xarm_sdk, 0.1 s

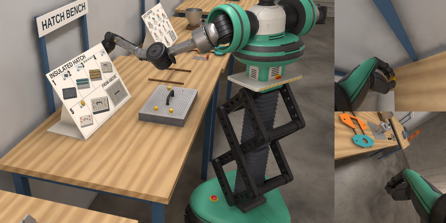R 490 -478 137, -14 -35 -93, 85 -53 7, 0, tips 15 48 122, 24 51 126, 5 46 123, -10 43 56, -22 42 51. L 602 559 79, 1 0 -100, -54 -84 0, 10, tips 15 -33 124, 24 -58 125, 6 -57 125, -9 -40 59, -21 -40 54. Base. Camera -1082 1207 831, 74 -48 -48, -54 -84 1
right.set_servo_cartesian([490.4, -478.4, 137.4, 175.8, 21.9, 56.6])
right.set_gripper_position(0)
right.move_thumb(15.3, 47.7, 122.2)
right.move_index(23.6, 51.0, 125.5)
right.move_middle(4.9, 46.0, 123.1)
right.move_ring(-10.1, 42.8, 56.2)
right.move_little(-21.9, 41.6, 51.1)
left.set_servo_cartesian([601.8, 558.8, 79.0, -179.9, -0.4, -32.9])
left.set_gripper_position(86)
left.move_thumb(15.4, -33.0, 123.9)
left.move_index(23.7, -58.0, 125.1)
left.move_middle(5.6, -57.4, 125.4)
left.move_ring(-9.4, -40.0, 58.9)
left.move_little(-21.1, -39.6, 53.7)
base.move(0.0, 0.0, 0.0)

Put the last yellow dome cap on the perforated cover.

right.set_servo_cartesian([490.5, -478.4, 137.3, 175.8, 21.9, 56.6])
right.set_gripper_position(2)
right.move_thumb(18.4, 71.7, 109.2)
right.move_index(19.3, 35.1, 118.2)
right.move_middle(5.0, 36.0, 117.0)
right.move_ring(-10.4, 42.7, 56.4)
right.move_little(-21.4, 41.6, 51.7)
left.set_servo_cartesian([602.0, 558.8, 114.7, -180.1, -0.3, -33.0])
left.set_gripper_position(0)
left.move_thumb(16.2, -43.5, 121.0)
left.move_index(22.6, -52.5, 123.1)
left.move_middle(5.5, -53.3, 123.8)
left.move_ring(-9.4, -41.1, 57.5)
left.move_little(-21.1, -40.6, 52.2)
